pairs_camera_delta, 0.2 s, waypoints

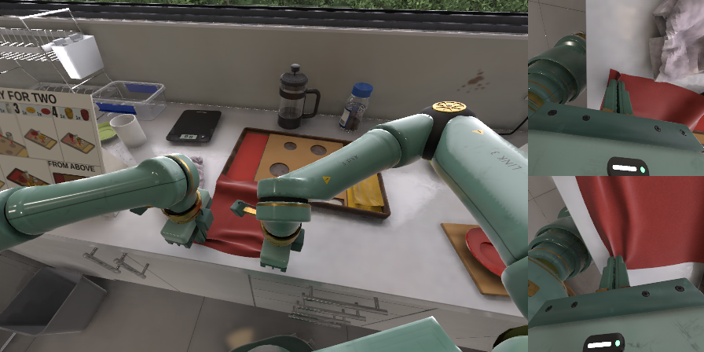R 29 177 434, 0 67 74, 23 -72 65, 2. L -152 145 463, 0 67 74, 23 -72 65, 2. Base. Head -12 48. Camera 456, 0 -67 -74

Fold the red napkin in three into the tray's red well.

R: position x=+2 y=-12 z=-8 rotation rx=+0.0 ry=-0.1 rz=+0.0 grip=-1 | L: position x=+0 y=-11 z=-11 rotation rx=+0.0 ry=+0.0 rz=-0.1 grip=-1 | base forward=+0 left=+0 turn_left=+0.0 | head pan=+0.2 tilt=+0.0
